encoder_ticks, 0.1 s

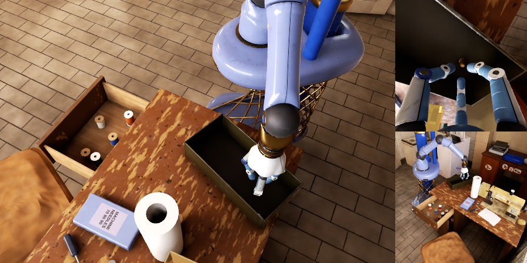R joints -65 42 6 85 -6 48 -45, 266 514 200, 5 8 -100, -47 88 5, 28, tips 0 -22 146, 19 11 146, -19 11 147. Torso joints 466. Camera 521 802 978, -16 -52 -84, -96 29 0
1311,2528,2112,3020,1976,2589,1536,28,0,-22,146,19,11,146,-19,11,147,466

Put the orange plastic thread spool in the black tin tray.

1320,2489,2106,3030,1988,2617,1514,28,0,-22,146,18,10,146,-19,11,147,466
